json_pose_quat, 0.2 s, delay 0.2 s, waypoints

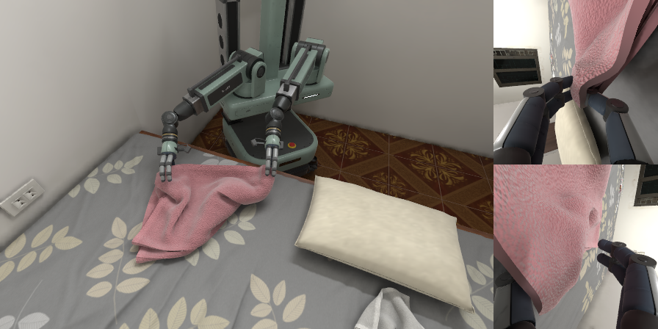R 409 -641 59, 84 -27 -47, 44 -15 88, 64, tips 0 -41 145, 12 40 147, -12 40 147. L 555 -292 100, 82 -46 -34, -30 16 -94, 0, tips 0 8 146, 12 -8 147, -12 -6 147. Camera 1068 -612 775, -63 28 -73, 39 92 1
{"right": {"position": [0.409, -0.641, 0.059], "rotation": [0.416, 0.694, 0.503, 0.304], "gripper": 0.064, "thumb": [0.000, -0.041, 0.145], "index": [0.012, 0.040, 0.147], "middle": [-0.012, 0.040, 0.147]}, "left": {"position": [0.555, -0.292, 0.100], "rotation": [0.291, -0.415, 0.705, -0.497], "gripper": 0.000, "thumb": [0.000, 0.008, 0.146], "index": [0.012, -0.008, 0.147], "middle": [-0.012, -0.006, 0.147]}}

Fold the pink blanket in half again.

{"right": {"position": [0.406, -0.640, 0.054], "gripper": 0.051, "thumb": [0.000, -0.035, 0.145], "index": [0.012, 0.035, 0.147], "middle": [-0.012, 0.035, 0.147]}, "left": {"position": [0.554, -0.292, 0.100], "rotation": [0.289, -0.413, 0.706, -0.497], "thumb": [0.000, -0.022, 0.127], "index": [0.012, 0.014, 0.135], "middle": [-0.012, 0.017, 0.134]}}
